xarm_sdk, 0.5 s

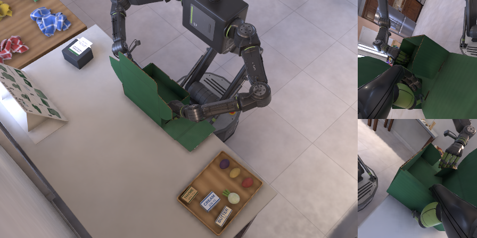R 435 -108 796, 3 2 -100, -5 100 2, 3, tips 15 39 122, 17 57 123, 3 57 124, -12 57 121, -27 57 109. L 472 177 834, 33 -22 -92, 34 93 -10, 13, tips 15 -33 125, 21 -60 126, 3 -60 126, -13 -61 122, -27 -63 109. Base. Camera 1149 892 2506, -36 -35 -87, -72 70 1
right.set_servo_cartesian([434.8, -108.5, 796.1, 179.1, 2.0, -177.2])
right.set_gripper_position(23)
right.move_thumb(15.4, 39.4, 122.3)
right.move_index(16.8, 56.9, 123.4)
right.move_middle(3.1, 57.1, 123.6)
right.move_ring(-12.0, 56.7, 120.9)
right.move_little(-27.2, 56.5, 108.5)
left.set_servo_cartesian([472.2, 177.4, 834.1, -173.7, 22.6, 162.4])
left.set_gripper_position(112)
left.move_thumb(14.8, -32.8, 124.6)
left.move_index(20.5, -60.4, 125.5)
left.move_middle(3.5, -60.4, 125.6)
left.move_ring(-12.5, -61.3, 122.1)
left.move_little(-27.2, -62.7, 109.3)
base.move(0.0, 0.0, 0.0)

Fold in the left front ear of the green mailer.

right.set_servo_cartesian([432.6, -113.9, 776.2, 179.6, 1.8, -177.4])
right.set_gripper_position(0)
right.move_thumb(21.0, 77.0, 99.5)
right.move_index(20.0, 36.1, 113.8)
right.move_middle(4.2, 47.3, 118.8)
right.move_ring(-11.5, 52.0, 119.1)
right.move_little(-26.9, 55.9, 108.4)
left.set_servo_cartesian([484.7, 148.8, 830.8, -173.2, 31.8, 163.3])
left.set_gripper_position(113)
left.move_thumb(15.1, -32.9, 124.8)
left.move_index(20.5, -60.6, 125.6)
left.move_ring(-12.5, -61.4, 121.7)
left.move_little(-27.6, -63.3, 109.4)
base.move(0.0, 0.1, 0.0)
